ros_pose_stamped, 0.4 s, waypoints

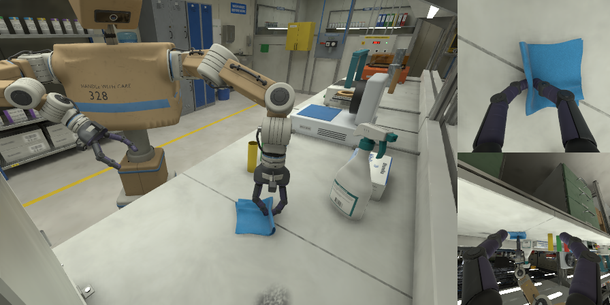R 299 57 115, 15 72 -67, -98 21 1, 89, tips 0 -53 146, 0 52 147. L 504 484 25, 13 -4 -99, -24 -97 0, 0, tips 0 4 146, 0 -11 147. Camera 920 330 460, -86 9 -49, 11 99 -1
right_pose: {position: {x: 0.2994, y: 0.0568, z: 0.1147}, orientation: {x: -0.572, y: 0.714, z: 0.256, w: 0.313}}
right_gripper: {position: 0.0890}
right_thumb: {thumb_x: 0.0000, thumb_y: -0.0531, thumb_z: 0.1464}
right_index: {index_x: 0.0000, index_y: 0.0525, index_z: 0.1465}
left_pose: {position: {x: 0.5037, y: 0.4843, z: 0.0250}, orientation: {x: 0.990, y: -0.121, z: 0.066, w: 0.010}}
left_gripper: {position: 0.0000}
left_thumb: {thumb_x: 0.0000, thumb_y: 0.0044, thumb_z: 0.1465}
left_index: {index_x: 0.0000, index_y: -0.0112, index_z: 0.1467}

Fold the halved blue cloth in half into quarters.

right_pose: {position: {x: 0.2994, y: 0.0572, z: 0.1146}, orientation: {x: -0.572, y: 0.714, z: 0.256, w: 0.312}}
right_gripper: {position: 0.0889}
right_thumb: {thumb_x: 0.0000, thumb_y: -0.0530, thumb_z: 0.1465}
right_index: {index_x: 0.0000, index_y: 0.0524, index_z: 0.1471}
left_pose: {position: {x: 0.5029, y: 0.4828, z: 0.0250}, orientation: {x: 0.990, y: -0.121, z: 0.066, w: 0.010}}
left_thumb: {thumb_x: 0.0000, thumb_y: -0.0289, thumb_z: 0.1220}
left_index: {index_x: 0.0000, index_y: 0.0342, index_z: 0.1115}
